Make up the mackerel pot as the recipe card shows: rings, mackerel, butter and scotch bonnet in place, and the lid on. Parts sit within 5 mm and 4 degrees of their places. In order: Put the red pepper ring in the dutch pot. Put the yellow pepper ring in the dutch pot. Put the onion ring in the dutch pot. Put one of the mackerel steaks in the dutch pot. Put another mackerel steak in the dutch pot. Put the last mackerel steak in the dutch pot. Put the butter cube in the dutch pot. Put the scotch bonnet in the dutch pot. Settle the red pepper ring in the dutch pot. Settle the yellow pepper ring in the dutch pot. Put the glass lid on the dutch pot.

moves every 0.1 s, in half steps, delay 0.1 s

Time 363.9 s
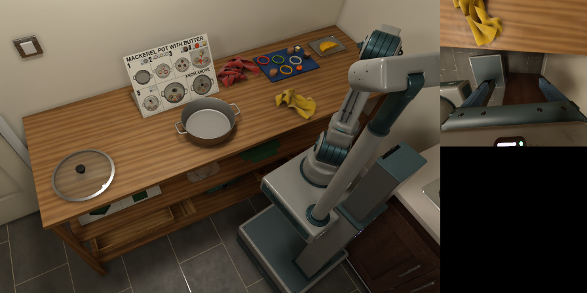C554 R668743515502600499582499557110e625646448

hold
B500500495
B500500482
B500500464
R502500499 B500500447
B500500436
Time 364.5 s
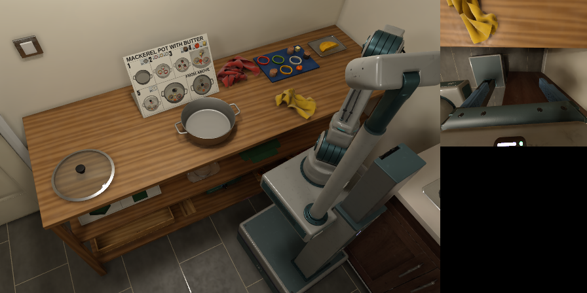C554 R677743510502600498587499549110e628646447

R502500499 B500500432
R502500499 B500500433
B500500439
B500500450
B500500466
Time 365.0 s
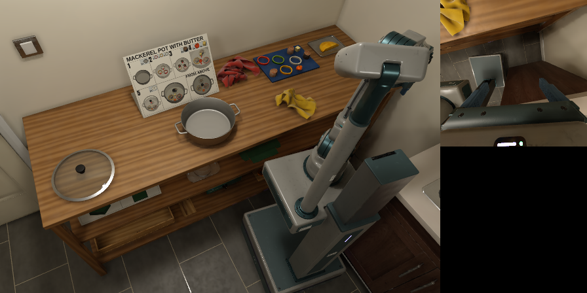C554 R697743496501600498596499529110e635647446

R498500501 B500500485
R496500502 B507500504
B521500522
R496500506 B537501538
B548502549
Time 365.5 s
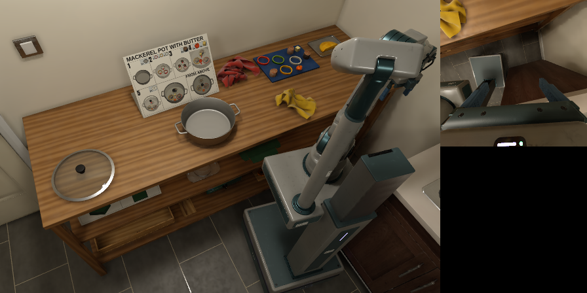C554 R696743500501600498596499528110e635646449

B551503552
B547502546
B537501534
B522501518
hold
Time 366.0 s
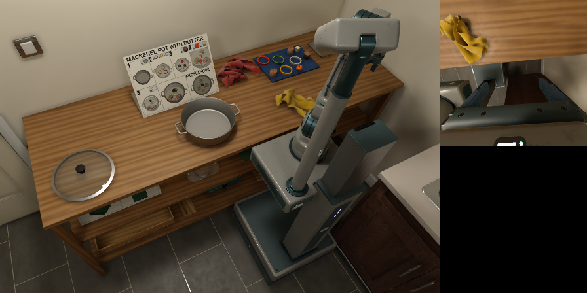C554 R672743534502600498590499544110e621646473

hold
R503500497
hold
hold
hold
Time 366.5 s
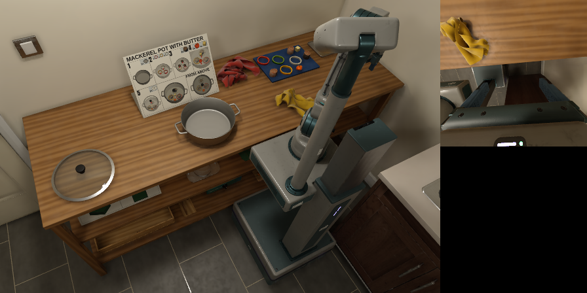C554 R672743534502600498590499544110e620646475

R485500500
R464498503
R443498506
R429498508503500501500
R416498510503500503500
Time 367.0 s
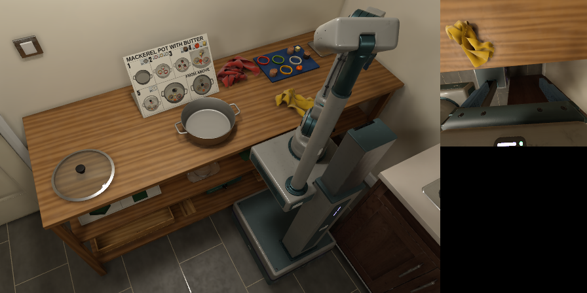C554 R661743536502600499590499544110e616645471

R406498510506500504500
R399500509506500504500
R397504505507500506500
R394504504509498505500
R393504503511498506500
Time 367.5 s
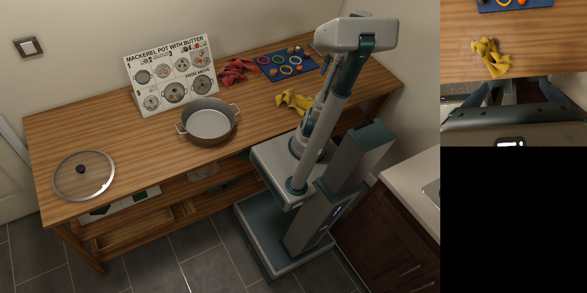C554 R635743538499600505590499544110e609643462

R394502504511500506500
R395502506510500507500
R394502504510500508500
R395502502512500508500
R396502499512498508500
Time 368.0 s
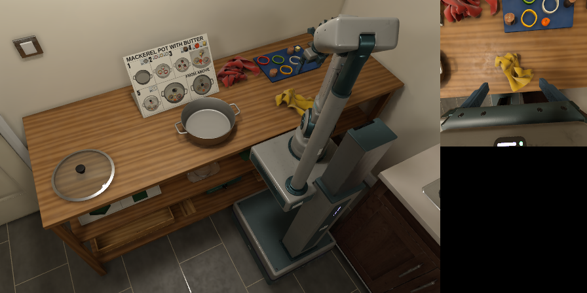C554 R609744539494599514590499544110e605643455

R397502501512498508500
R399502505512500508500
R398504503514500507500
R394506504515498509500
R392506505515498509500
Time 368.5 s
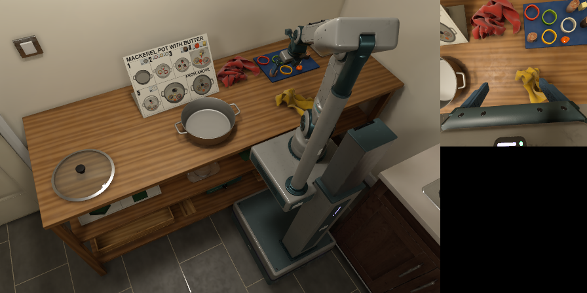C554 R579745540487595528590499545110e603643451

R393506507512498508500
R395506506512500508500
R394506504512500508500
R394508504512498508500
R395508506512498508500
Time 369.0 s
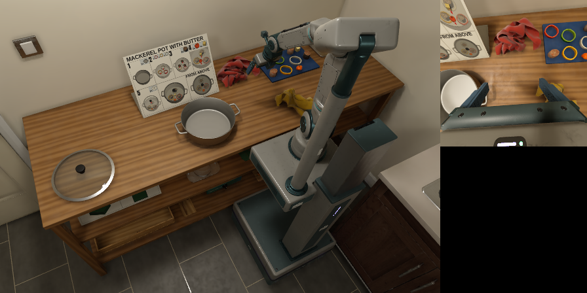C554 R553747541482591537589499545110e601643456

R397508505512500508500
R395506506512500508500
R396508508512500508500
R398512512511500506500
R398516514511500506500e449522561
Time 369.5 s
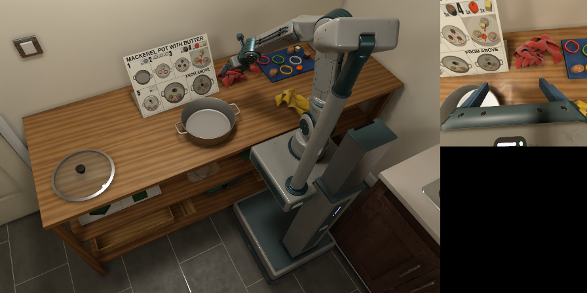C554 R522750544477585548589499546110e592646474

R399518515510500507500
R402520521510500507500
R404522526509500505500
R411524532506500504500
R429524537503500503500
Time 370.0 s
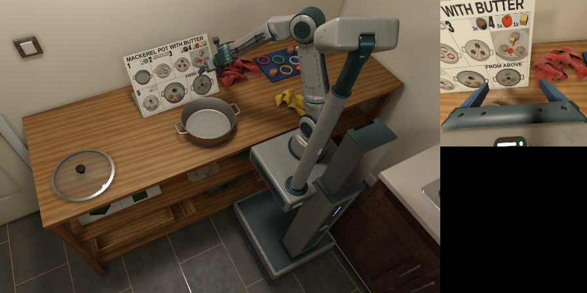C554 R498755549473580553589499546110e579653487

R447524538
R465520534
R479516527
R491508515
hold
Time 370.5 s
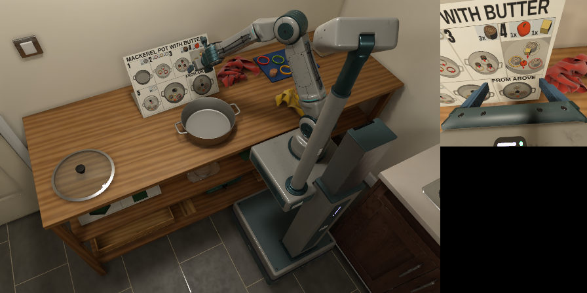C554 R487761557473579554589499546110e569662496

hold
hold
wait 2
R514494496
R529488496
R546486503499498498500
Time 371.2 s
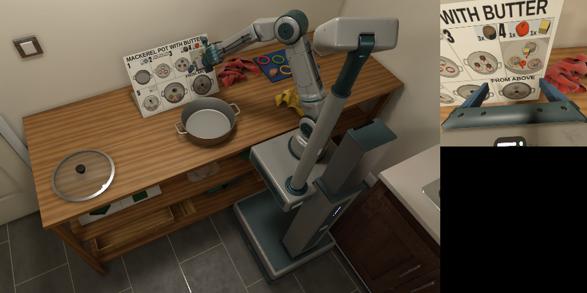C554 R490759556472579554589500546110e570660495

R559486515498494496500
R574490528494490492500
R585492536491486489500
R587498546488482488500e579498539
R584502549487480486497
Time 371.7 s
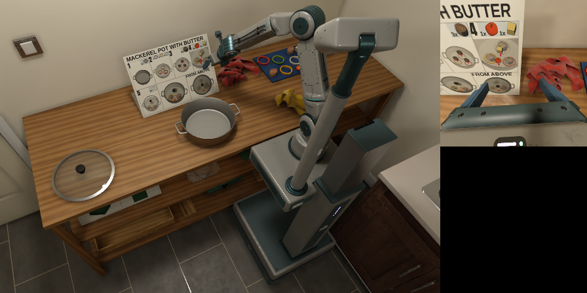C554 R509757564473584546583496555110e586657498

R584506554485478482500
R580506554485474482496
R579510556485474482500
R577510557485474481496e569546563
R574512556485474481500
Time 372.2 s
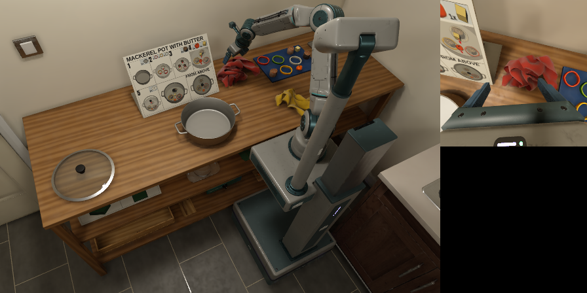C554 R529759577478593531570493571099e602662510

R574512556485474481496
R574514556485476482500
R572518557485476482496
R575520563485476482500
R578520565487478482497e515560548
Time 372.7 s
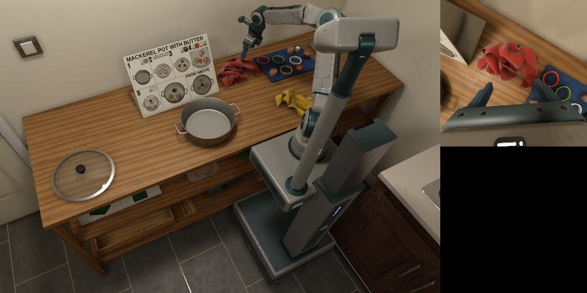C554 R551763594490599511548495587091e615678526

R577524568488480483500
R571530569489480485500
R564534568492484486500
R557538562493488490500
R545538554
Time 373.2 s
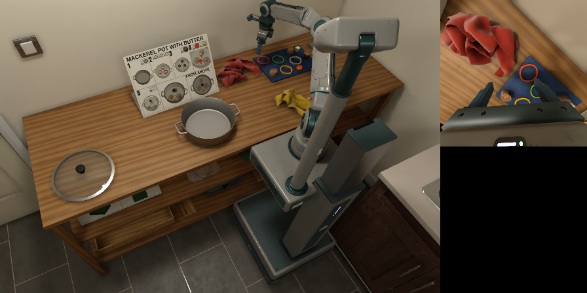C554 R570771612501600500533499594088e615695538

R531540548
R516534535
R508526523
R505514511
R502504504
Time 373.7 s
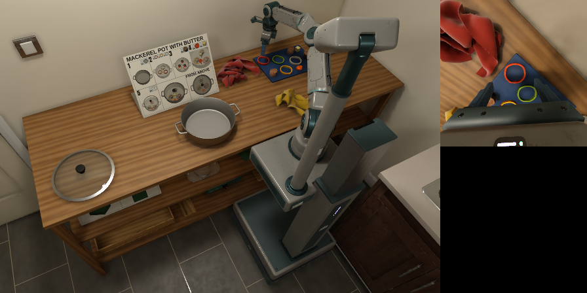C554 R574778620502600500533499595088e613704542

hold
hold
R500508500
R503518501
R503532501
R501540502
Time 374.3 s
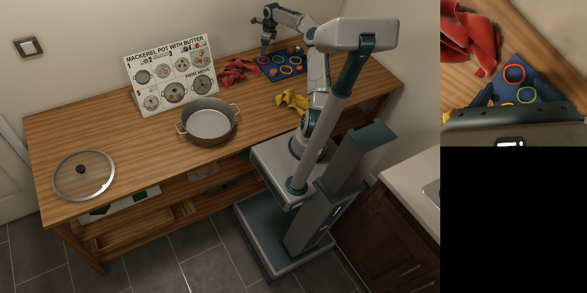C554 R575781620502600500533499595088e613706542

R501548502499500498500e502528508
R500552500
R501550502
R501542502
R501532502
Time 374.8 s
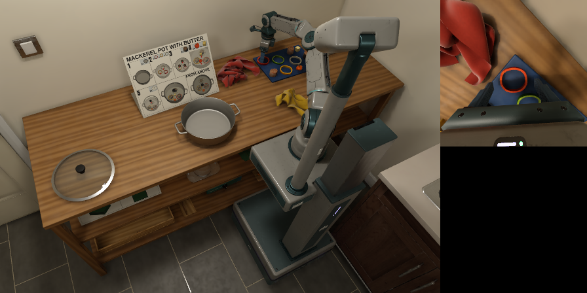C554 R575793620503600500533499594088e613712544

R500524500
R500512500500502500500
hold
R500500500
hold
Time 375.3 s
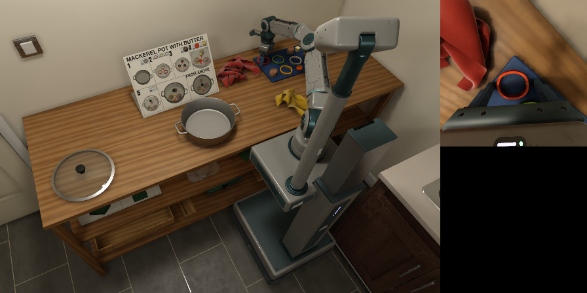C554 R575798621503600500534499594088e612715545

R500500500500500500497
hold
R500498500500500500497
hold
R500500500500500500497
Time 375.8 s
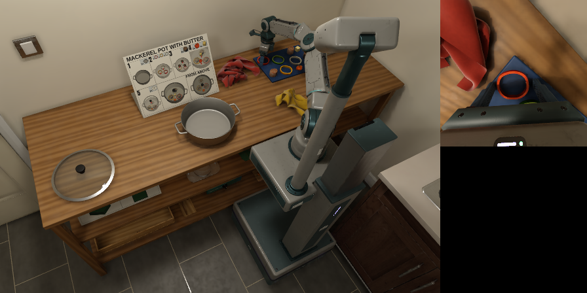C554 R575798621503600500534499594082e612715545

hold
R499500498500500500497
hold
R500498500500500500497
hold
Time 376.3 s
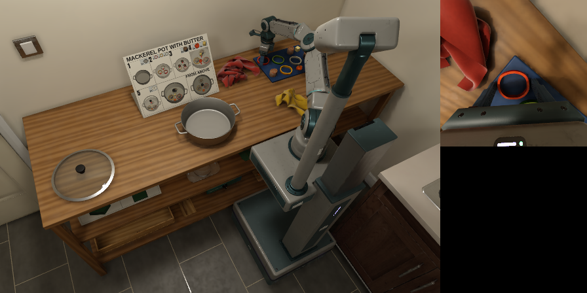C554 R575798620503600500534499594073e612715545

R500500500500500500497
hold
R500500500500500500497
hold
R500500500500500500497
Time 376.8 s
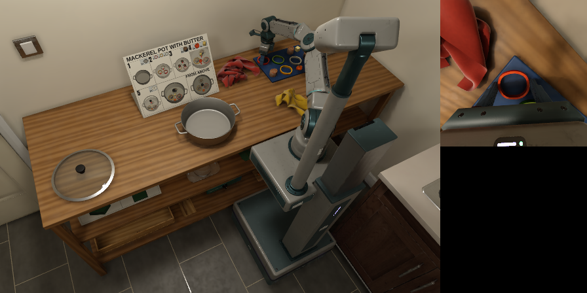C554 R575798621503600500534499594067e612715545

hold
hold
R500500500500500500497
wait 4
R501484497
R500468496
R498448492
R496438482
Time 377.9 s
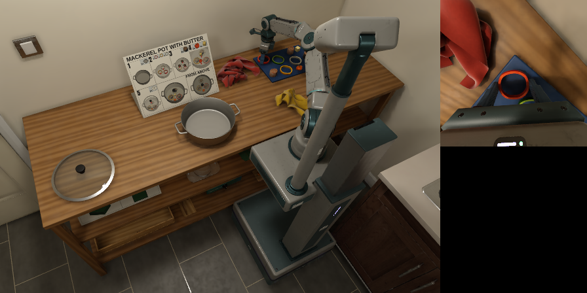C554 R575795620503600500534499594066e613713545

R490428463e520440477
R484428446
R478438429
R472450416
R469460409
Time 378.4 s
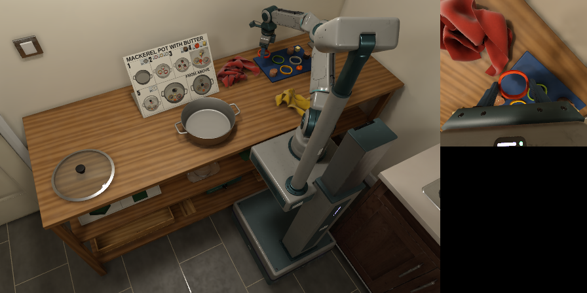C554 R571776607503600500534499594066e618692535

R466466408
R464474407e506444460
R462480407
R459486406
R458488407
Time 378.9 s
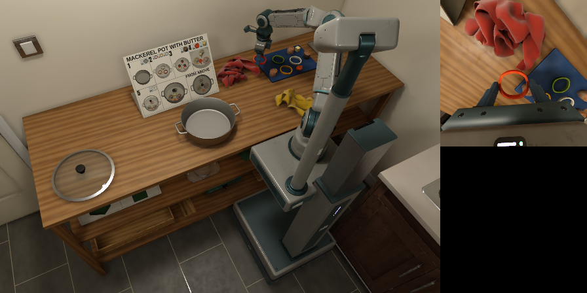C554 R561769582503600500534499594066e618676524

R455488406
R455490406e484466465
R453496407
R452500410
R455498411
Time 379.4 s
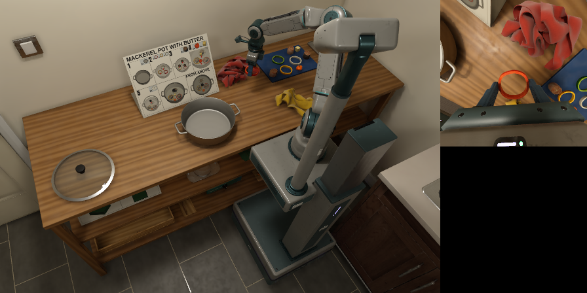C554 R550767560503600500534499594066e614668516

R457498412
R457500410e471478476
R449504409
R447504412
R446506415
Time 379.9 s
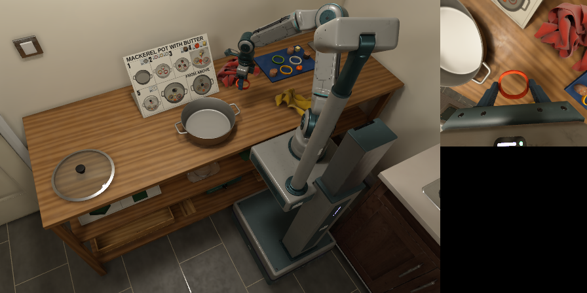C554 R537767536503600500534499594066e605661509

R446506415e457494487
R447510414
R446514417
R445516419
R452516429e452508496
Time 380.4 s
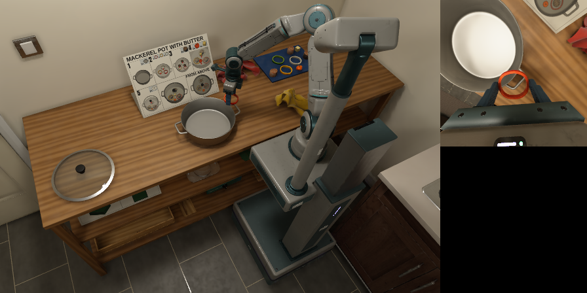C554 R523770513503600500534499594066e592659505

R461512443
R471510461
R479510474
R490506487
R496502495
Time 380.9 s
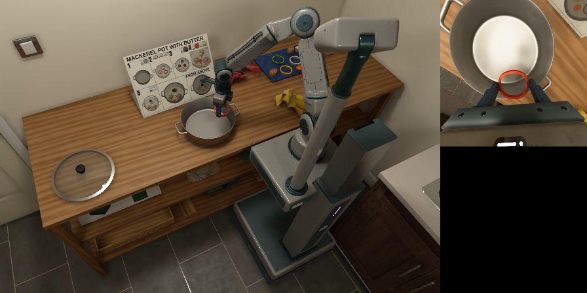C554 R513773499503600500534499594066e582661504

hold
hold
R501510502
R501522502
R500536500500498500500
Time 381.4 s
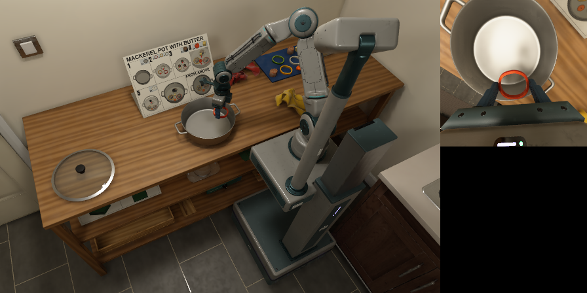C554 R512775499503600500534499594066e581662504

R500546496
R501556497e472526520
R503562497501498502500
R502558499
R502548499500498500500
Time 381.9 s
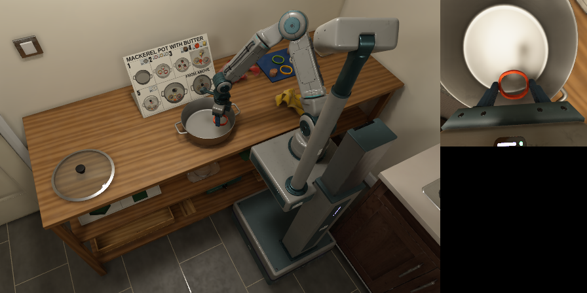C554 R513789498502600500532499595066e574668508

R500536500
R500526500
R500514500
R500504500
hold
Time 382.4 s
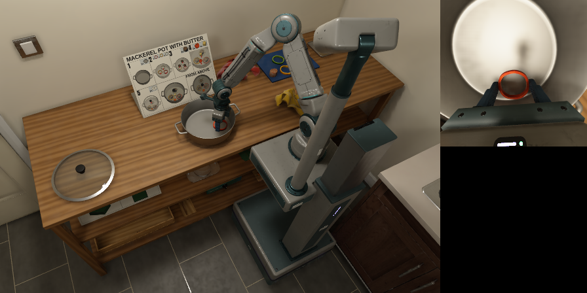C554 R513797498503600500532499595066e569672510

hold
R500500500
R498504501
R497506499
R497506499
R500506500
hold
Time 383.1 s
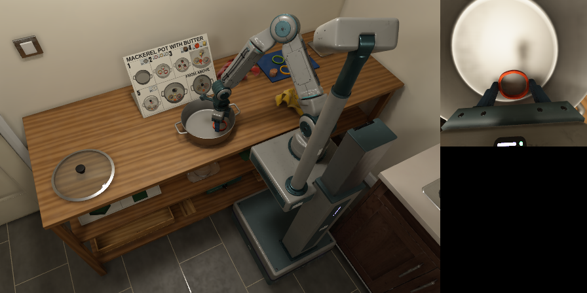C554 R512798498502600500532499595066e567673511

R500506500
R500506500
R500506500
R500506500
R500506500
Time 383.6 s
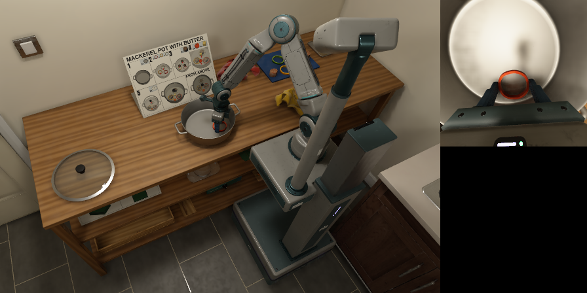C554 R512799498502600500532499595066e566674511

R501504502
R501504502
R500500500
hold
hold
hold
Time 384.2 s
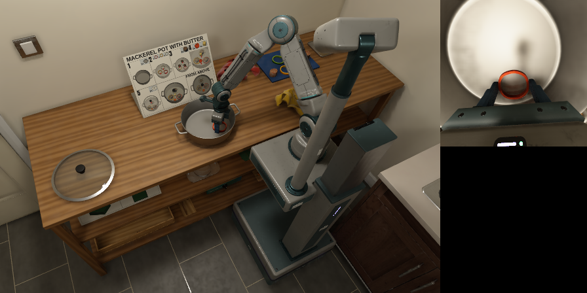C554 R512800498502600500532499595066e566674511

hold
hold
R501500502500500500518
hold
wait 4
R502484499
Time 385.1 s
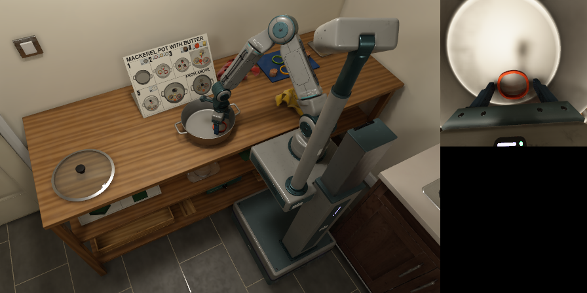C554 R512800498502600500532499595084e566674511

R502466499
R502448499
R503436501
R506418504
R511406510
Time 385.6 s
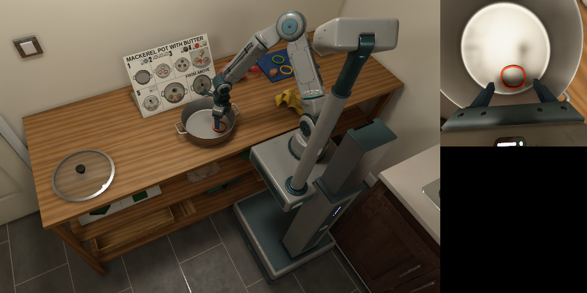C554 R512788498502600500532499595084e572668508

R523406522500506500500e569458473
R535416537500512500500
R546434554500520500500
R554452565499526498500
R559470572499530498500
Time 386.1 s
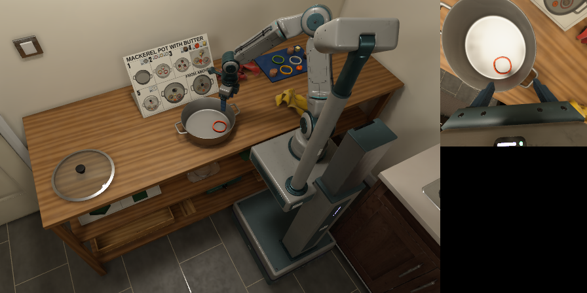C554 R521766507502600500542499591084e590657500

R564482576500532500500e548488489
R564490576500534500500
R562494573500534500500
R559496567500534500500
R558498564500534500500
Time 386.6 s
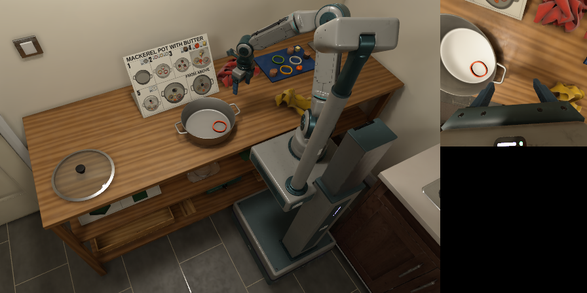C554 R539762529502600499569500572084e604653496

R557502562502534499500
R557504562502534499500
R556504560500534500500e523506512
R556504560500536500500
R553508559499536498500
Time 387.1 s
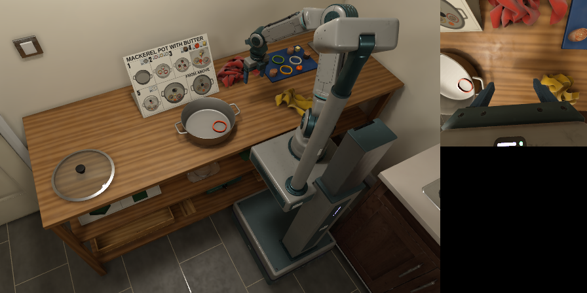C554 R553763543501600498587500549084e608654497

R550508556499534498500
R553508557500532500500
R556508560502534499500e522514519
R556508560502534499500
R554510561500534500500
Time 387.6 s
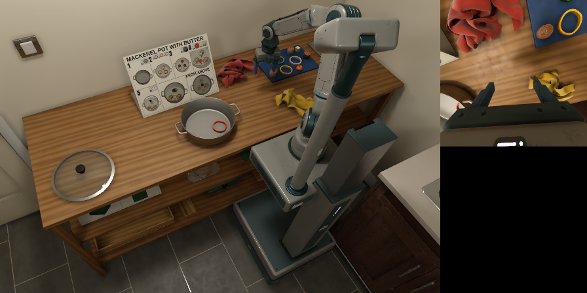C554 R569765560501600498599499516084e614658503

R555512563500534500500
R559514566500534500500
R562518568502534499500
R564518572502532499500
R564522572500530500500e525536541
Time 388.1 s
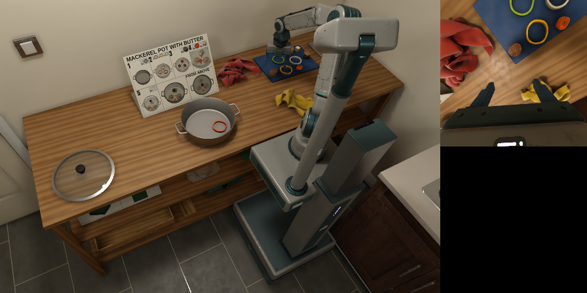C554 R584769576501600497599499487084e617663510

R565524574500526500500
R564528572502522499500
R557530566502516499500
R546536558
R539538546
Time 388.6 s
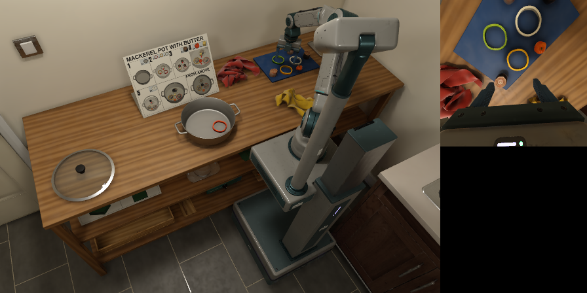C554 R600776595500600497595499468084e623674521

R527534530
R516526517
R508514507
hold
hold
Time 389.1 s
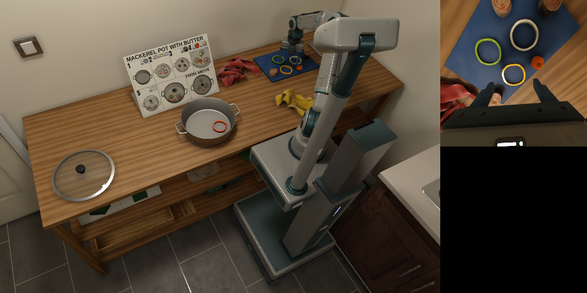C554 R605783601500600497595499468084e625681527

hold
hold
R500512500
R500524500
R501538502500502500500e508522514
R502546504
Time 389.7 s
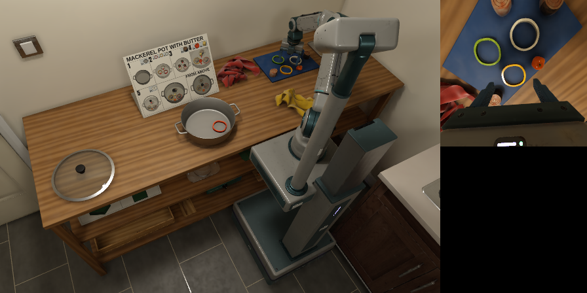C554 R605785601500600498595499468084e625682528

R503550501
R500546500
R500538500
R500528500
R500514500
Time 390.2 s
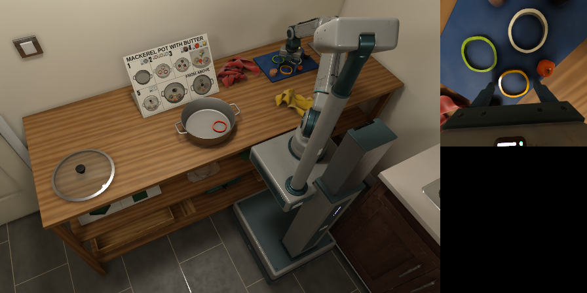C554 R605798601500600498594499467084e626690532

hold
hold
R500500500500500500497
hold
R500500500500500500497
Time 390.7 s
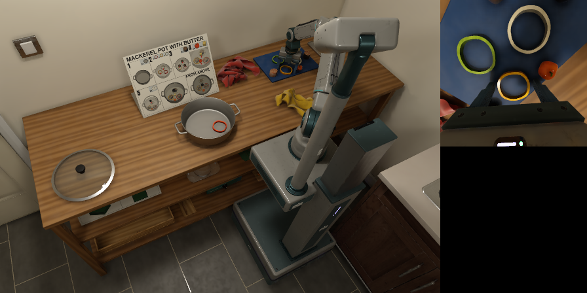C554 R605799601500600498594499467081e626690533

hold
R500500500500500500497
hold
R500500500500500500497
hold
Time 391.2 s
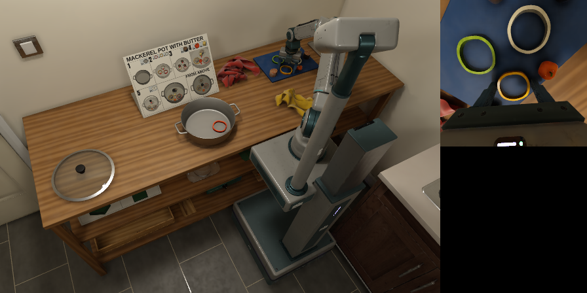C554 R605799601500600498594499467075e626690533

R500500500500500500497
hold
R500500500500500500497
hold
hold
R500500500500500500497
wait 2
R499482498
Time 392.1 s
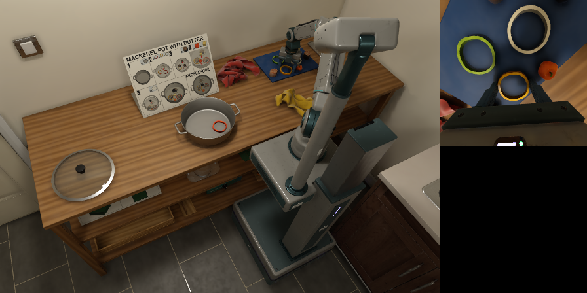C554 R606799601500600498594499467067e626690533

R498462496
R496444491
R491436484
R476426471
R459424455
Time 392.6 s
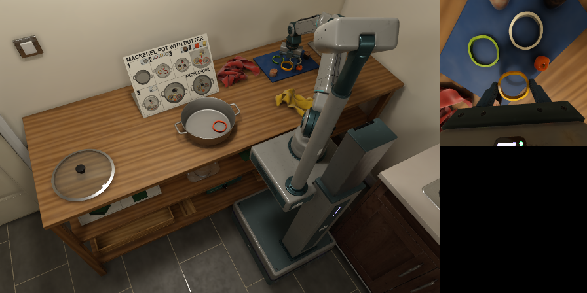C554 R604787599500600498594499467067e624680526

R445434442e483442453
R437450434
R434462429
R431466426
R429472427
